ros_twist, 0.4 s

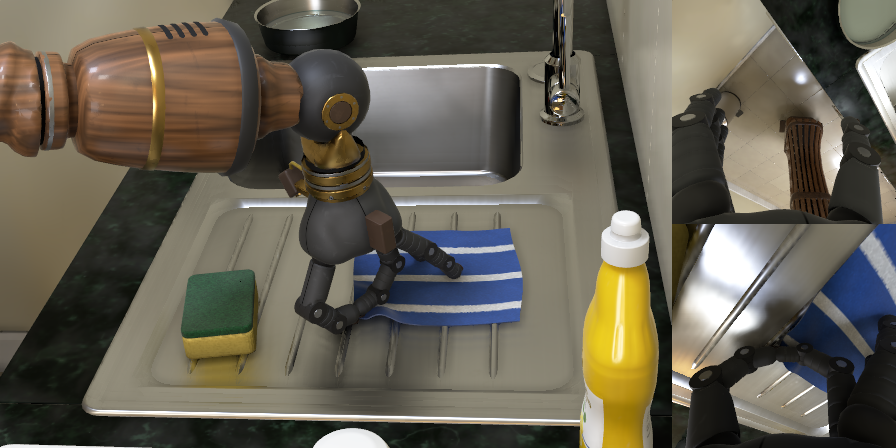R 482 -524 -1, 8 0 -100, 100 5 8, 0, tips 0 -16 127, 23 97 133, 0 -2 127, -23 97 133. L 698 237 210, 0 0 -100, 0 -100 0, 126, tips 0 76 145, 23 -74 147, 0 -74 147, -23 -74 147. Camera 5 -1208 603, 48 71 -51, 79 -60 -10

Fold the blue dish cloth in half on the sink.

right_twist: {linear: {x: 0.000, y: 0.000, z: 0.000}, angular: {x: 0.00, y: 0.00, z: 0.00}}
right_gripper: {position: 0.000}
right_thumb: {thumb_x: 0.000, thumb_y: 0.002, thumb_z: 0.002}
right_index: {index_x: 0.000, index_y: -0.019, index_z: 0.012}
right_middle: {middle_x: 0.000, middle_y: -0.005, middle_z: 0.002}
right_ring: {ring_x: 0.000, ring_y: -0.019, ring_z: 0.012}
left_twist: {linear: {x: 0.000, y: 0.000, z: 0.000}, angular: {x: 0.00, y: 0.00, z: 0.00}}
left_gripper: {position: 0.126}
left_thumb: {thumb_x: 0.000, thumb_y: 0.000, thumb_z: 0.000}
left_index: {index_x: 0.000, index_y: 0.000, index_z: 0.000}
left_middle: {middle_x: 0.000, middle_y: 0.000, middle_z: 0.000}
left_ring: {ring_x: 0.000, ring_y: 0.000, ring_z: 0.000}
